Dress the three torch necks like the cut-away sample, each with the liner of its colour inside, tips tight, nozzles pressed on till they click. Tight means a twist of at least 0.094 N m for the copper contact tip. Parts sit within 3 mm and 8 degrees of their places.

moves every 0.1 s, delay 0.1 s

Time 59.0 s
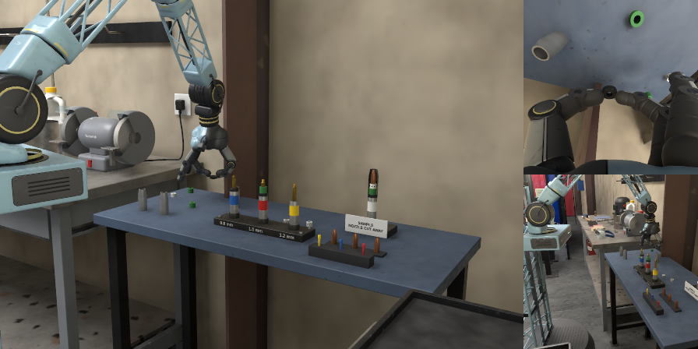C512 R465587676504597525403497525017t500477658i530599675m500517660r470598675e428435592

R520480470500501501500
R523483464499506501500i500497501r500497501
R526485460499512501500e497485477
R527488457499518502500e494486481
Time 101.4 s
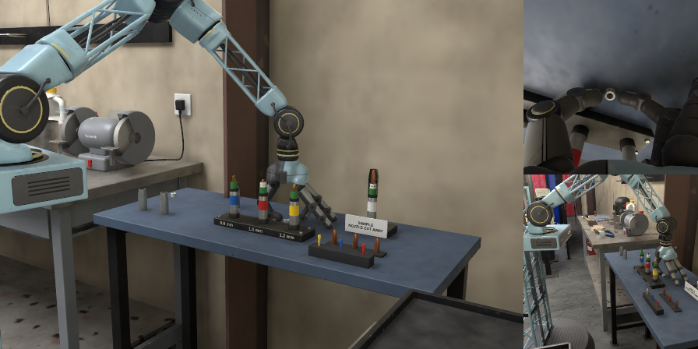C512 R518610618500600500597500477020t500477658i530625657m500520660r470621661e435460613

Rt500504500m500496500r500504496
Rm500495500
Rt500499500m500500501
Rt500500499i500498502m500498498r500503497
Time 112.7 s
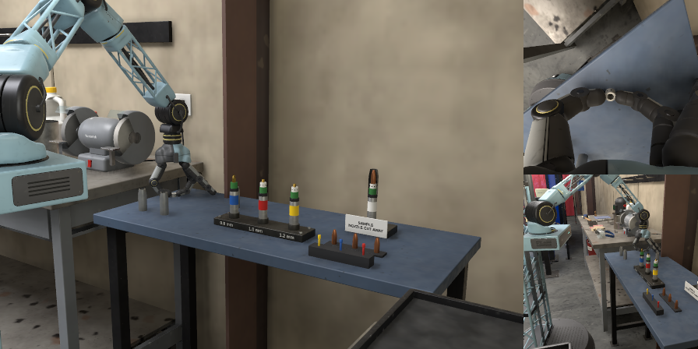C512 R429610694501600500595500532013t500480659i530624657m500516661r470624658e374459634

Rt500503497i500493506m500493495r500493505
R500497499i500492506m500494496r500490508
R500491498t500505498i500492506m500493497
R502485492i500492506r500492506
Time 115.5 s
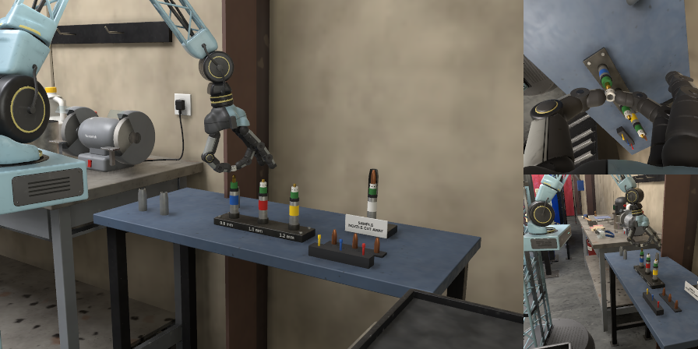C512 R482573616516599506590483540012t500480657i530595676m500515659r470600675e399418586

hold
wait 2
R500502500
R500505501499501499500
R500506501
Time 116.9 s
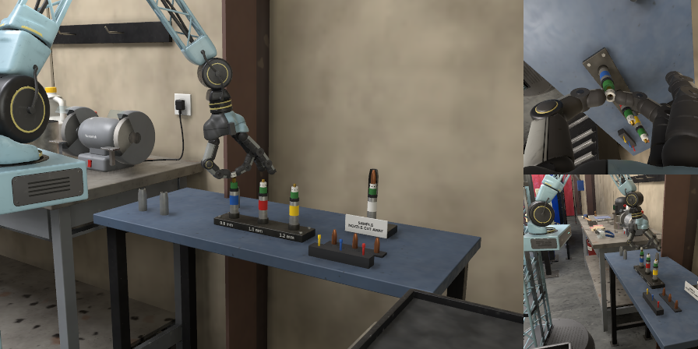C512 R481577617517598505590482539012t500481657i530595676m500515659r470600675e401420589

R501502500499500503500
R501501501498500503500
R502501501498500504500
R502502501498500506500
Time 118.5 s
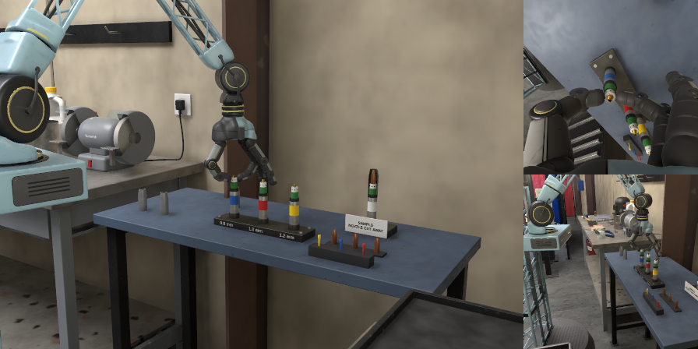C512 R482581617502600499592499540015t500479657i530596676m500517660r470600675e407426595

Rt500494500i500517491r500514491
Rt500497500i500520487r500513491
Ri500517488r500511492
R500497500i500511492r500512490
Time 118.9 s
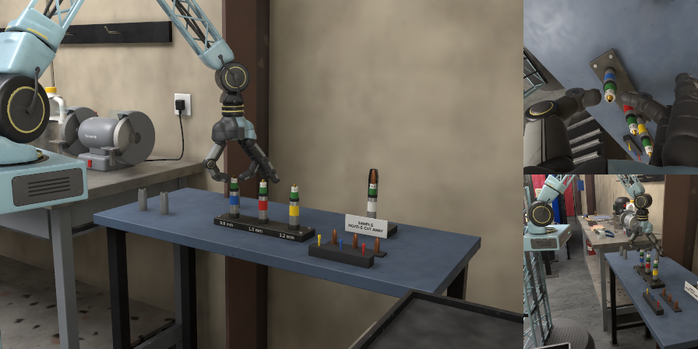C512 R482581617502600499592499540027t500474657i530616664m500524660r470614666e407426595

R500493500i500508493r500510492
R500488500i500504496r500507494
R500485500i500504496
R500485500i500505496
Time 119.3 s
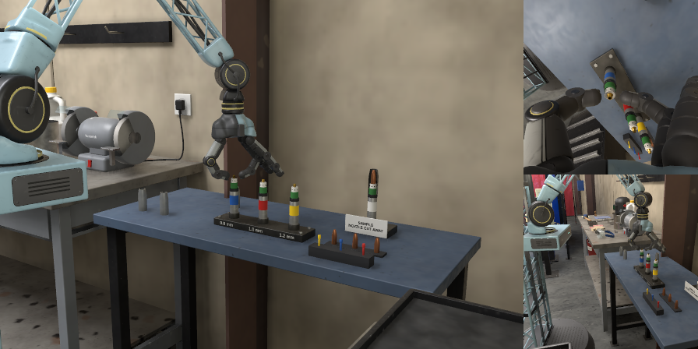C512 R482577617502600499592499540027t500474657i530620661m500524660r470623658e405424593

R500488499r500501499
R500493500i500504496
R500497500
Ri500501499
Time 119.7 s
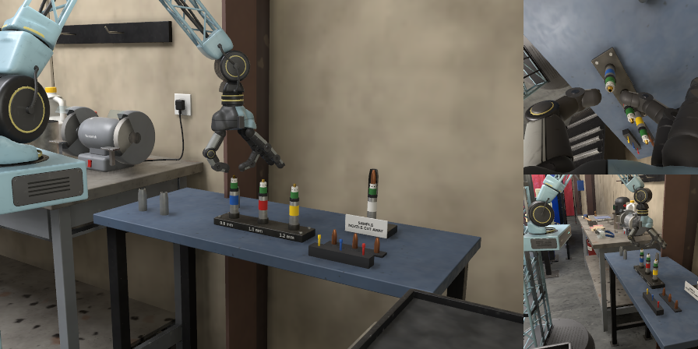C512 R482573617502600499592499540027t500474658i530624658m500524660r470624657e404422591

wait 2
Rt500499501m500501501
Rt500489511m500511510
Rt500467521m500533519
Rt500449518m500550517
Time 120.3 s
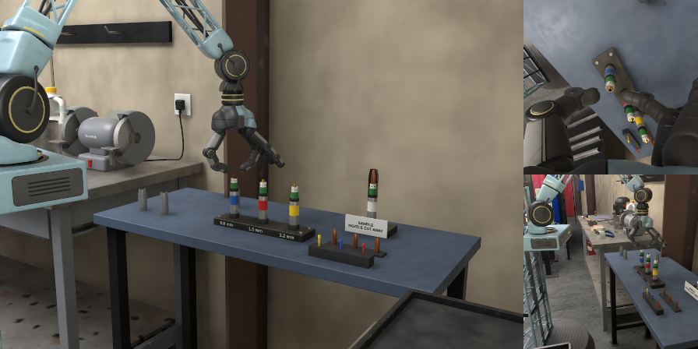C512 R482573617502600499592499540053t500462669i530625657m500538672r470624657e404422591

Rt500447507m500551506
Rt500467500m500533499
Rt500481496m500516497
hold
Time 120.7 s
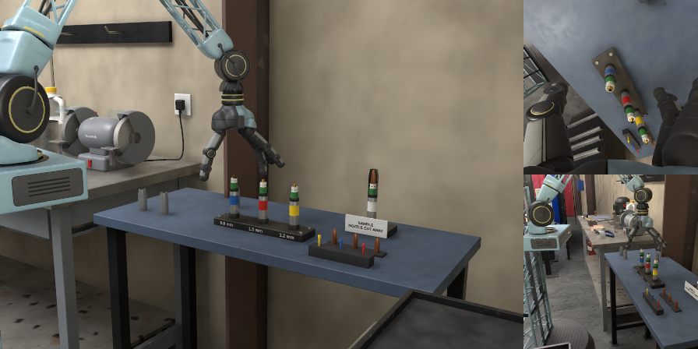C512 R482573617502600499592499540152t500411677i530625657m500589678r470624657e404422591

hold
R505500497t500500499m500497500
R510501494t500505499m500494500
R517503489t500508500m500491500e511505502
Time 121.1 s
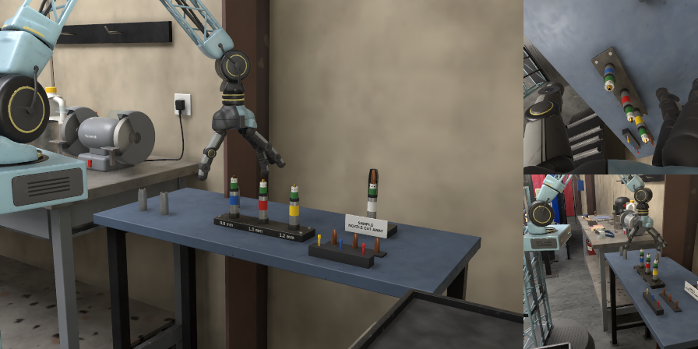C512 R483573616502600499592499540152t500411676i530625657m500586678r470624657e405423591

R522504485t500509500m500490500e515506501
R528505481t500510500m500490500e520507499
R533505477501500499500t500509500m500490500e524507496
R536505474t500507500m500490500e526507494
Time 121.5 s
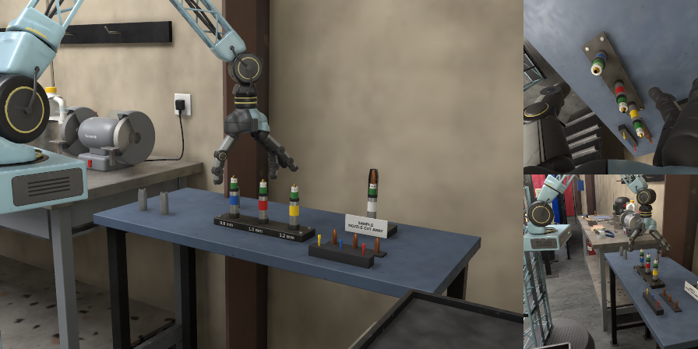C512 R494575609502600499592499540127t500423676i530625657m500573678r470624657e412425591

R536505472501499499500t500506500m500489500e526508493
R535506471501499499500t500506499m500489500
R534506470501500498500t500507499m500489500
R532506468501500498500t500508500m500489500
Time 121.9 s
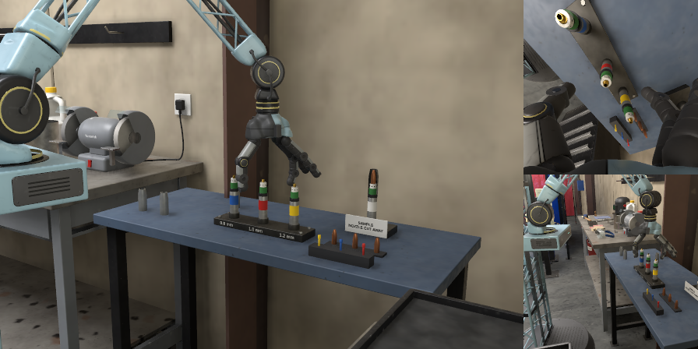C512 R508577597503600500591498540106t500430676i530625657m500560678r470624657e423429588

R530506468501500498500t500509500m500489500
R527505467501500498500t500509500m500489500
R525505467t500509500m500489500
R522505466501500498500t500509500m500489500
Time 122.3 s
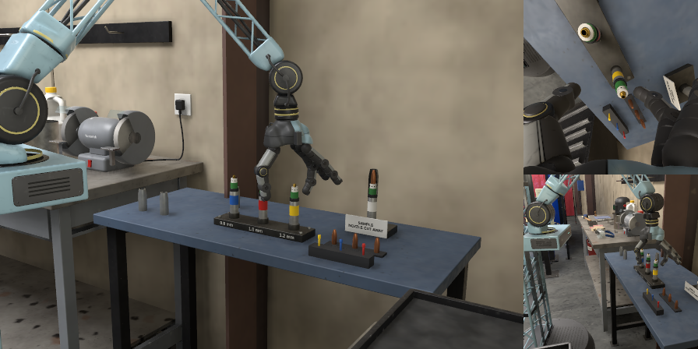C512 R520580584505600501591495541083t500440676i530625657m500546678r470624657e433431582

R520506465t500509500m500489500
R518506463t500509500m500488500e518504483
R517506461501499499500t500509500m500488500e518504483
R516507462t500510500m500488500
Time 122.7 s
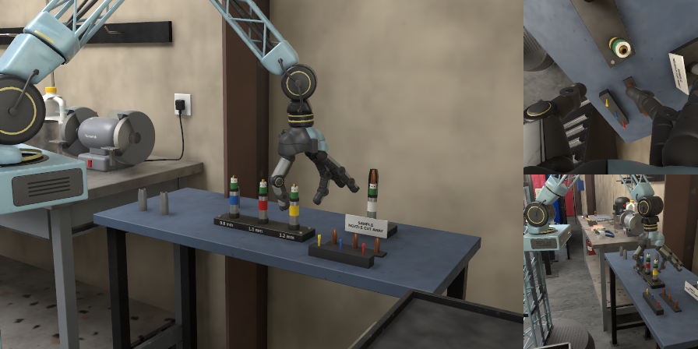C512 R527582570506600502591494541059t500450676i530625657m500532678r470624657e441433575

R514507464501500499500t500511500m500489500
R512508471t500512500m500495500
R509509477500500499500t500512500m500495500
R506511485t500512500
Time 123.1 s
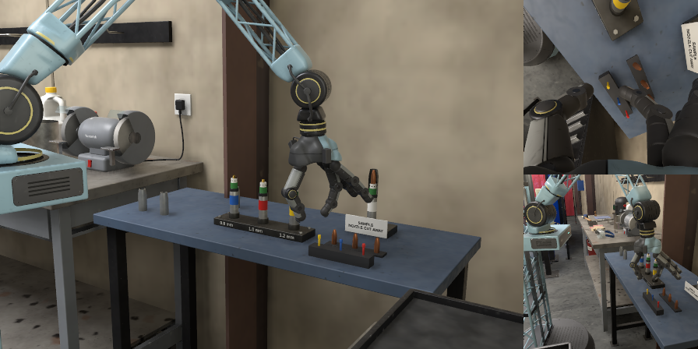C512 R533586557507600503591493541034t500464676i530625657m500522678r470624657e447435569

R503512491500500499500t500512500m500498500
R502512496t500505499m500498499
R500510499t500503499i500498502m500494498r500498502
R500506500t500502500i500499500m500501500r500501500
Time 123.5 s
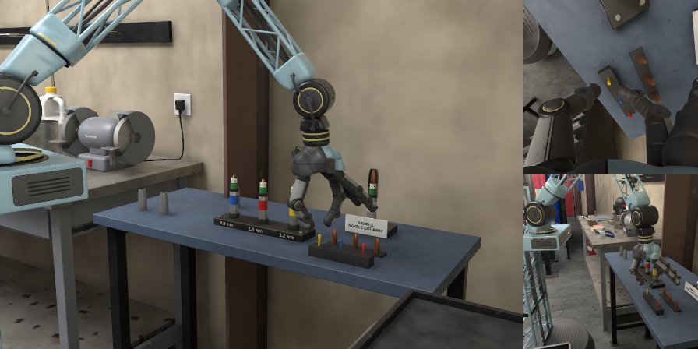C512 R534590555507600503591492541024t500472676i530625657m500519677r470624657e451438567

Rt500505500i500500499m500502501
R500500500i500501499m500503501
Rt500501499m500498499r500499501
Rt500503499i500498502m500493498r500496503
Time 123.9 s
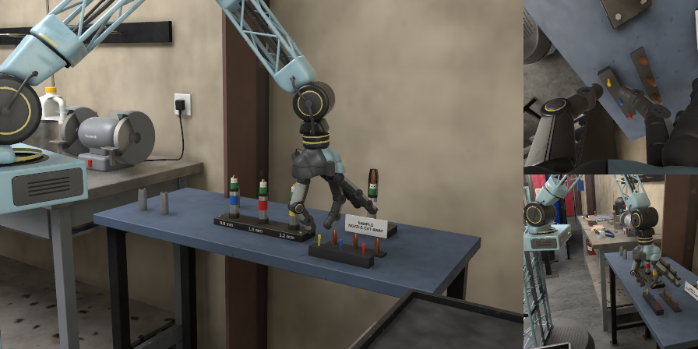C512 R534591555508600503591492541021t500476676i530625656m500520678r470625657e451438567

R500503500t500502500i500500501m500501500r500499500
R500510500r500501499
R500514500m500501501
R500514500t500499500m500501500
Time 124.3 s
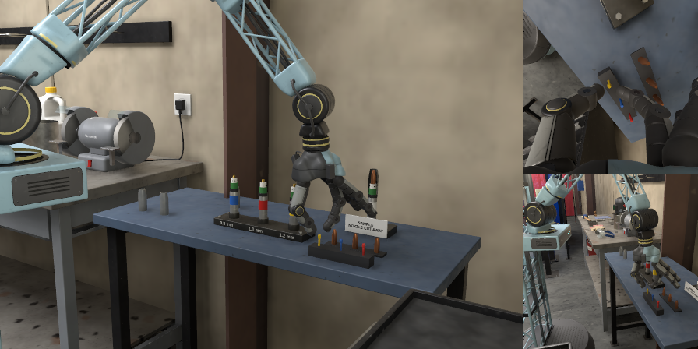C512 R534594555507600503591492541019t500477675i530625657m500519678r470625657e453439567

R500510499t500502499i500498502m500495498r500498502
R500507500t500501500i500501500m500499500r500500501
R500504500t500504501m500497501
Rt500503501
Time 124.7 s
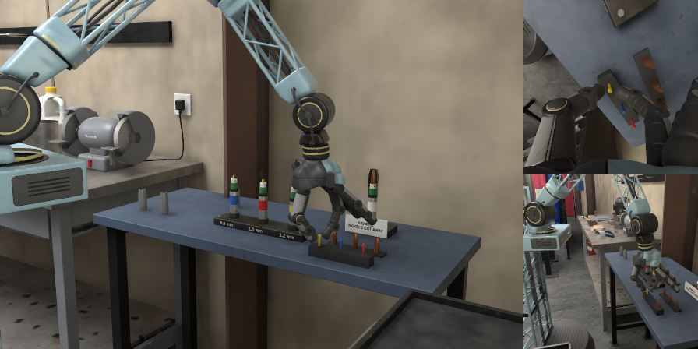C512 R534597555507600503591492541015t500479675i530625657m500517678r470625657e454441567

Rt500504500m500496500
R500500500t500505500m500495500r500501499
Rt500505500m500495500
Rt500505500m500495500
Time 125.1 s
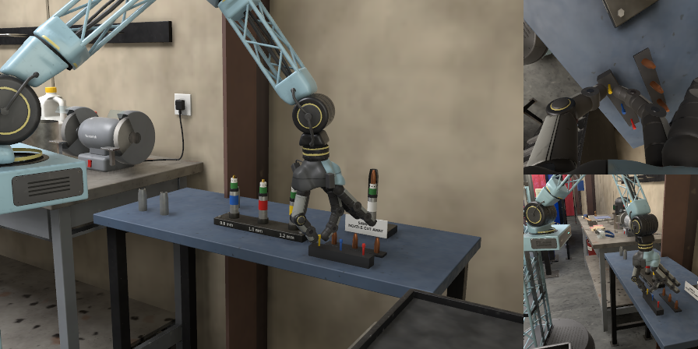C512 R534597555508600503591492541005t500484676i530624657m500512678r470623658e455441567

Rt500501500m500499500
R500499500t500503498i500499500m500495497r500500499
R500494500t500505497i500496504m500490495r500497503
R500487500t500507497i500492506m500488495r500493506
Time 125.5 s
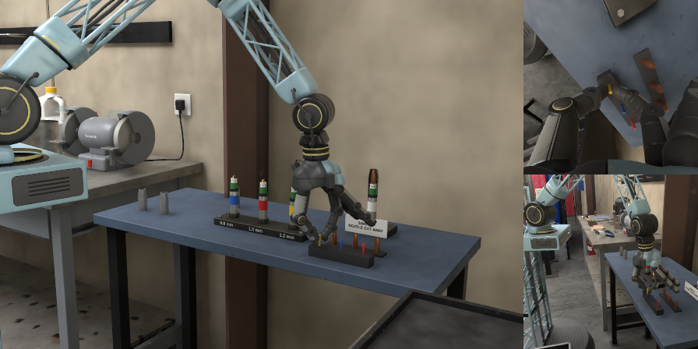C512 R534597555507600503591492541003t500485676i530621661m500511678r470620661e454441567

R499481500i500492506r500492506
R499479501i500492506r500492506
R498478504i500492505m500490496r500493505
R497476510i500492505r500493505e483489509
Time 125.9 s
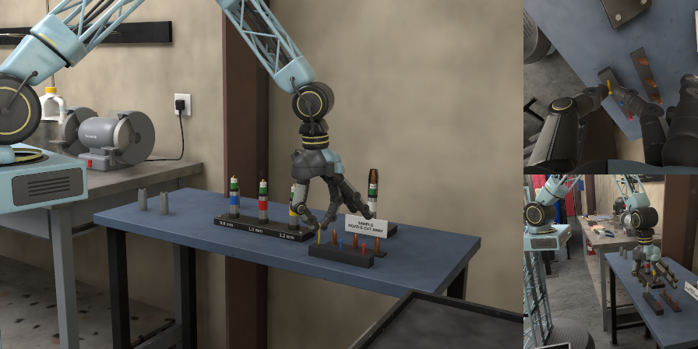C512 R533589555508600503591492541002t500485675i530611668m500510677r470611668e450436567

R493472521i500492505r500494504
R490468530500501500500i500492505r500497502
R488464537
R486463539499502501500
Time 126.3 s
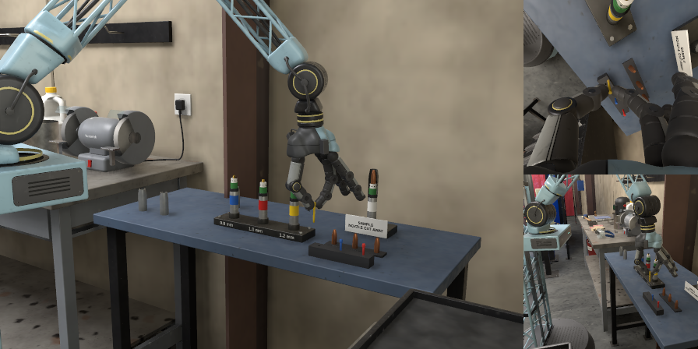C512 R530576566508600504591491540002t500485675i530601674m500510678r470606671e439430572

R486464541
R486466541
R487471537500501500500
R489476532
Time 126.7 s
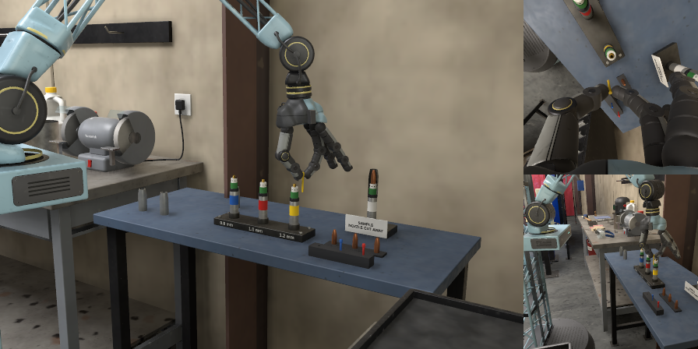C512 R524563582508600503592492539002t500485675i530600674m500510678r470606671e426424577

R491484525
R494491519
R496501510
R498506505
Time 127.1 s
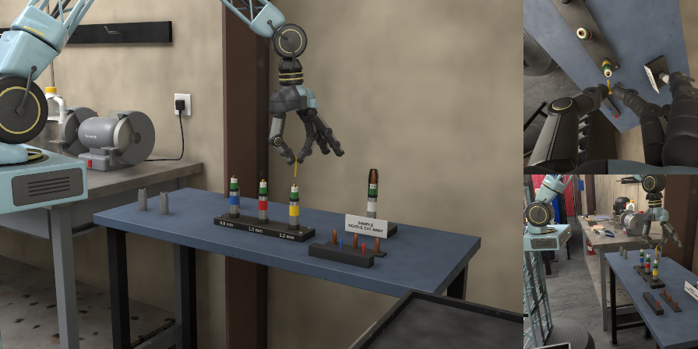C512 R521558590508600502592492538002t500485675i530600674m500510678r470606671e422423579

R500506501
R500503500
hold
hold
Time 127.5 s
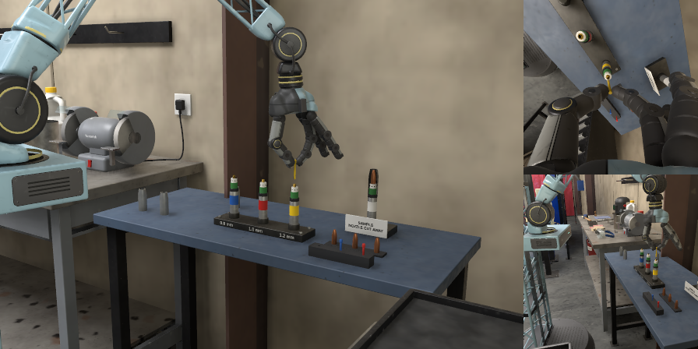C512 R521560590508600503592492538002t500485675i530600674m500510678r470606671e423424579

hold
R500501500
R501503501
R501505501
R501506500
R500505500
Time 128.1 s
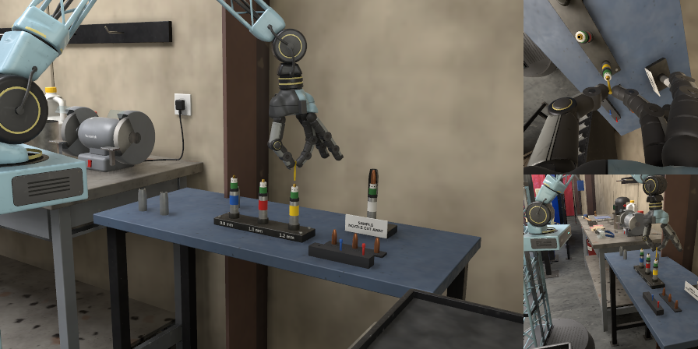C512 R521562591508600503592492538002t500485675i530600674m500510678r470606671e424424580

R500505500
R500506500
R500506499
R500500500
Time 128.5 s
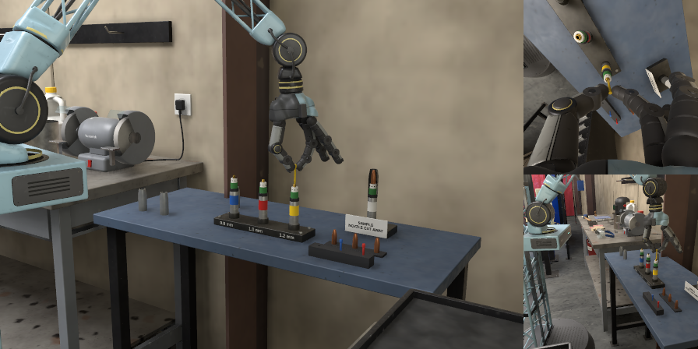C512 R521563591508600503592492538002t500485675i530600674m500510677r470606671e425425580

R500499500
hold
hold
hold
